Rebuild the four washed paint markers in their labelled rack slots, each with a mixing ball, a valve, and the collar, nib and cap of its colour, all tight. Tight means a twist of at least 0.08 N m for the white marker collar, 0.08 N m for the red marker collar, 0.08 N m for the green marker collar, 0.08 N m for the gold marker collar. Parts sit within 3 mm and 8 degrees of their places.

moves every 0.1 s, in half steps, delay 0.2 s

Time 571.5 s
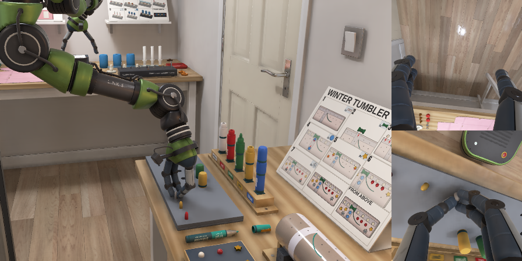C519 R491624487493599507432490573000t500492645i512509647m488504645e408530472 L372568715500600500406500465126t500575645i512426647m488426647e382511635

R498482499
R498480499
R499480497
R501482498
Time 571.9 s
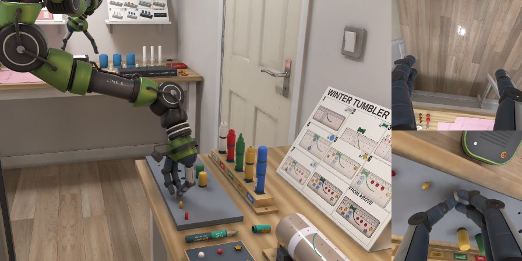C519 R491622487493599507432490573000t500492645i512509647m488504645e407530472 L372568715500600500406500465126t500575645i512426647m488426647e382511635

R499486497
hold
R499496497
hold
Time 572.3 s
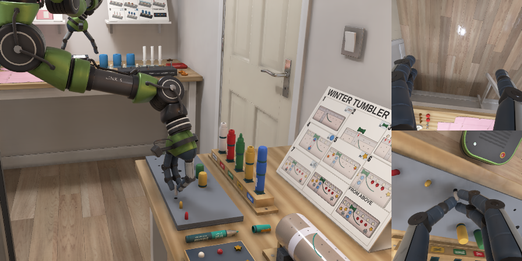C519 R491618487493599507432490573000t500492645i512509647m488504645e406530472 L372568715500600500406500465126t500575645i512426647m488426647e382511635

hold
R501492503
R502484505
R505472509
R508466512
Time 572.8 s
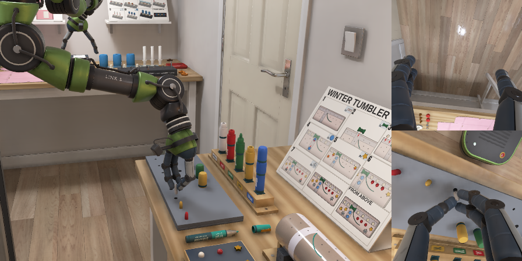C519 R491618487493599507432490573000t500492645i512509647m488504645e406530472 L372568715500600500406500465126t500575645i512426647m488426647e382511635

R511462520
R513460525
R516462533
R520464539502500501500
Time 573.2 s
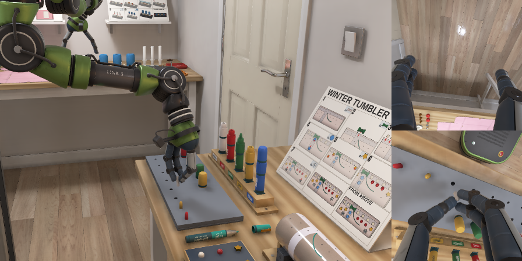C519 R492613490493600507432490573000t500492645i512509647m488504645e406530471 L372568715500600500406500465126t500575645i512426647m488426647e382511635

R523468547
R526472552
R529474558
R531474561501500503500
